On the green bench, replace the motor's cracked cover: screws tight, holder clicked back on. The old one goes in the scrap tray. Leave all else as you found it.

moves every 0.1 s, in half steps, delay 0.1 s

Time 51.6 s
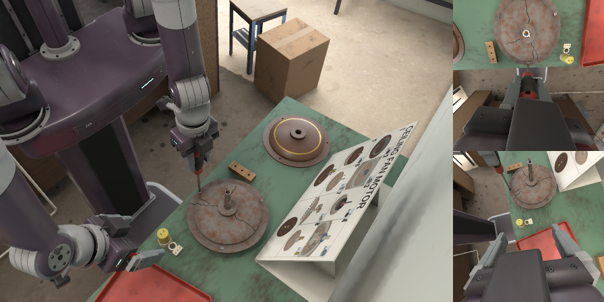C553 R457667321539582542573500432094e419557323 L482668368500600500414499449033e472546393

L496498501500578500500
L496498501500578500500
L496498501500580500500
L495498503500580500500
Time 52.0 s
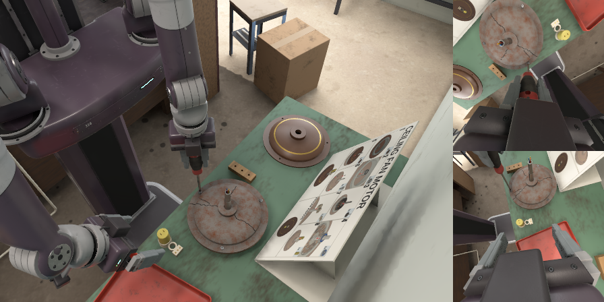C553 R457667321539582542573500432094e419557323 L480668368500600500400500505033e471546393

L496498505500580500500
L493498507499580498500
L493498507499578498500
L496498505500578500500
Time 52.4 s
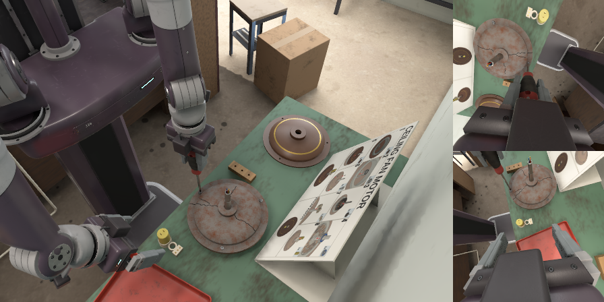C553 R457667321539582542573500432094e419557323 L479668368500600500420501560033e470546393

L497498507500580500500
L497498507500580500500
L498498508500576500500
L500498507500562500500
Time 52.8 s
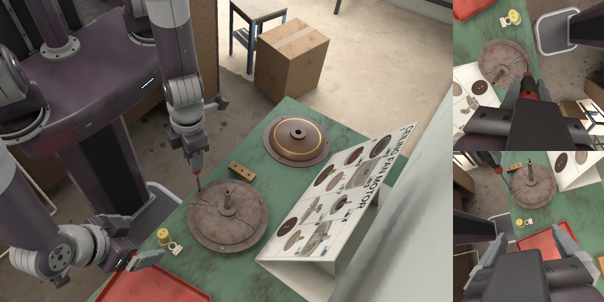C553 R457667321539582542573500432094e419557323 L479668369500600500467500594033e470545394

L501500504500546500500
L499502503500524500500
L499504503500508500500
L499506503
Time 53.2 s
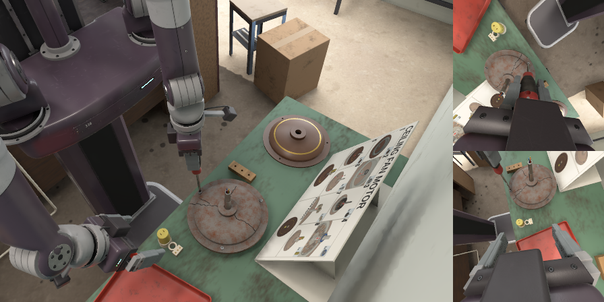C553 R457667321539582542573500432094e419557323 L479668370500600500494500600033e471546393

L498506504499498498500
L499504503499484498500
L502502499500466500500
L502502499500444500500
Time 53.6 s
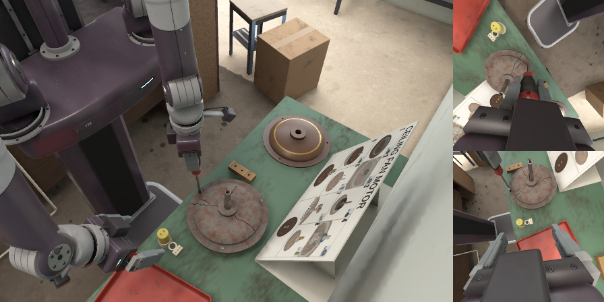C553 R457667321539582542573500432094e419558323 L479669370500600500487500599033e471546393

L502502499500428500500
L499502498499420498500
L501502497499418498500
L504502499498420501500
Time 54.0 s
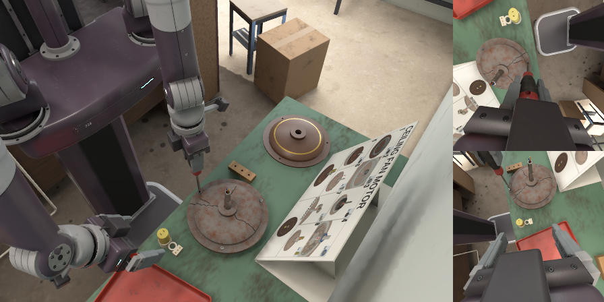C553 R457667321539582542573500432094e419558323 L479669369501600500440500580033e470547393

L504502499498420501500
L502502499499418498500
L503502501499418498500
L504502502497420499500
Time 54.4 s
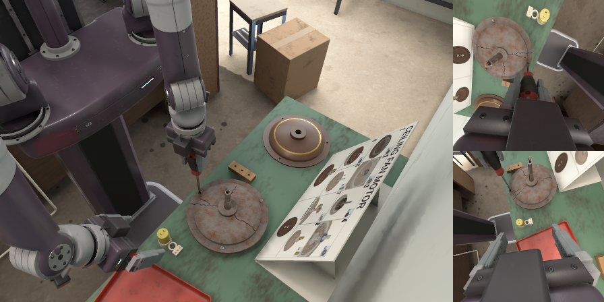C553 R457667321539582542573500432094e419558323 L480669368500600501406500533033e471547392

L507502500498420501500
L507502500500418500500
L504502502499418498500
L505502504499420498500
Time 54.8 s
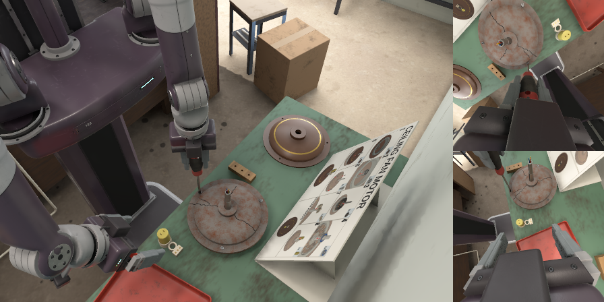C553 R457667321539582542573500432094e419558323 L481669368499600501403499475033e472547393

L503502505499420498500
L503502508499418498500
L501502509499418498500
L503504508500418500500
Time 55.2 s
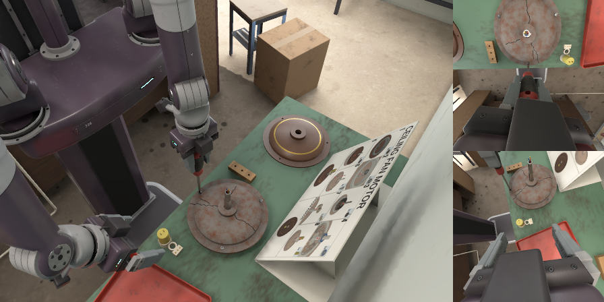C553 R457667321539582542573500432094e419558323 L482669368500600500434500425033e472547393

L502504506500420500500
L500504507500420500500
L500504507500418500500
L500504507500418500500
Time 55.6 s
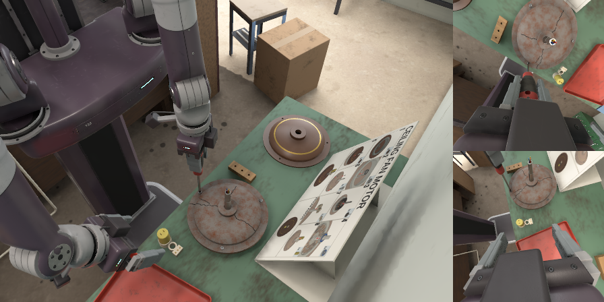C553 R457667321539582542573500432094e419558323 L482669369500600500486500401033e473547393

Re498500501 L499504506500420500500e504500492
L499504506500420500500
L500504510498418501500
L498504508498418501500
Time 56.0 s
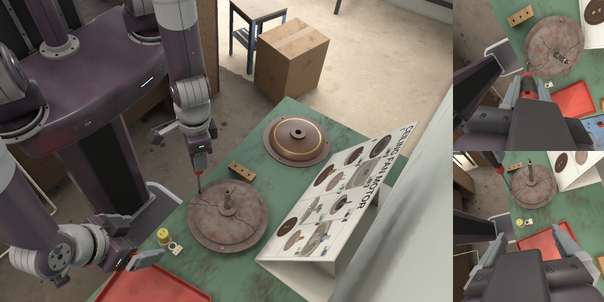C553 R457667321539582542573500432094e419558323 L482669370500600500543500410033e473546393

L497504507500418500500
L495504503502420499500
L496504505500420500500
L495504503500418500500
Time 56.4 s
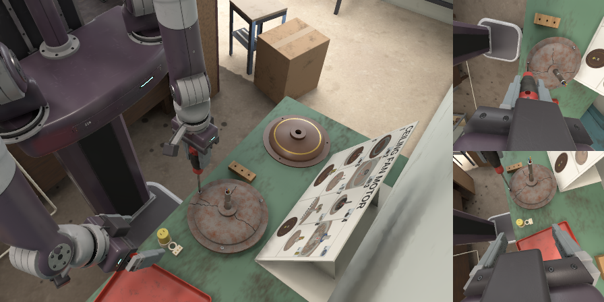C553 R457667321539582542573500432094e419558323 L482669371500600500586500449033e473546393

L493504505499420498500
L493504505499436498500
L498502504498454501500
L499500503499474503500
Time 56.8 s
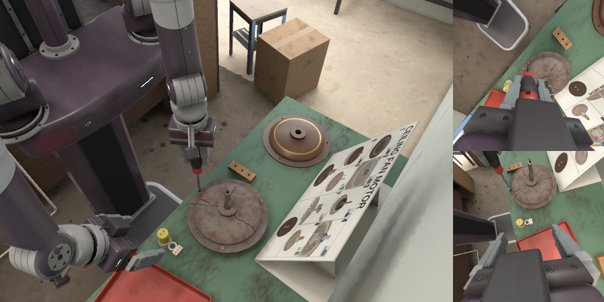C553 R457667321539582542573500432094e419558323 L481669371501600500600499497033e472546393

L501498502
L499494503
L498492504499498498500
L498492504
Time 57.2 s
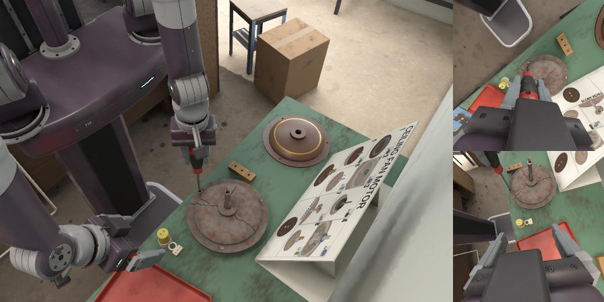C553 R457667321539582542573500432094e419558323 L481668371500600500600500505033e472545394

hold
hold
hold
hold
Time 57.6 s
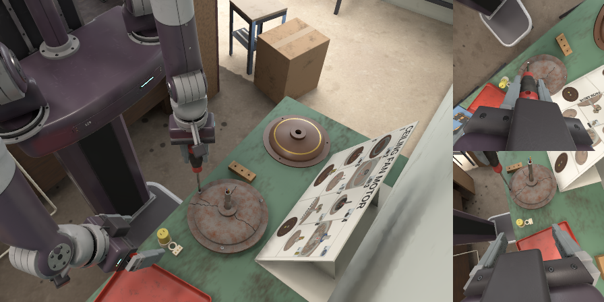C553 R457667321539582542573500432094e419558323 L481668371500600500600500505033e472545394

L498498501500504500500
L499498503500518500500
L501498502500534500500
L503498501500554500500
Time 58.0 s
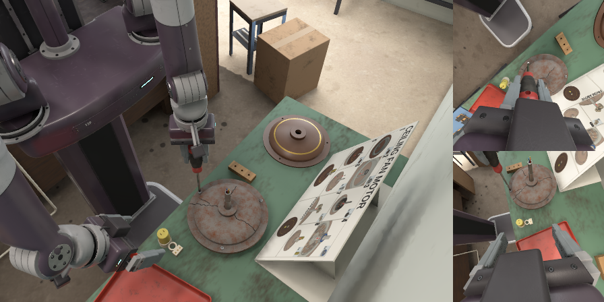C553 R457667321539582542573500432094e419558323 L481668371500600500600500496033e472545394

L503498501500570500500
L503498501500578500500
L503498501500578500500
L503498501500578500500
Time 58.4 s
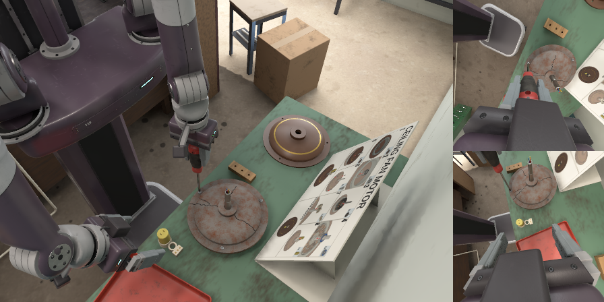C553 R457667321539582542573500432094e419558323 L481668371500600500585500448033e472545394

L503498501500578500500
L502498499500580500500
L501498497500580500500
L501498497500580500500
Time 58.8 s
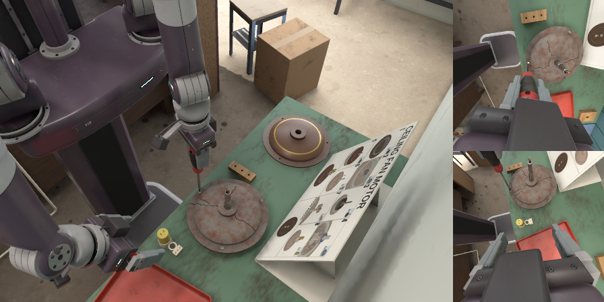C553 R457667321539582542573500432094e419558323 L482668370500600500542500409033e472545394

L502498499498578501500
L502498499498578501500
L499498498500580500500
L498498497500580500500
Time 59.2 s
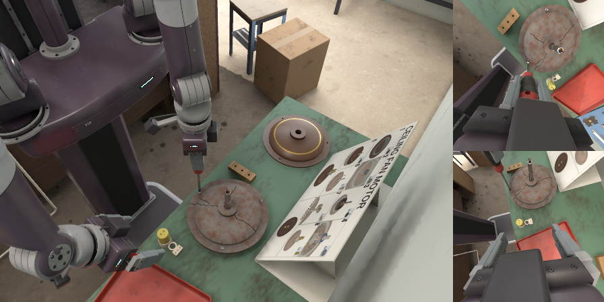C553 R457667321539582542573500432094e419558323 L482668369500600500485500401033e473546393

L496498498500580500500
L494498499499578498500
L494498499499578498500
L496498501500580500500
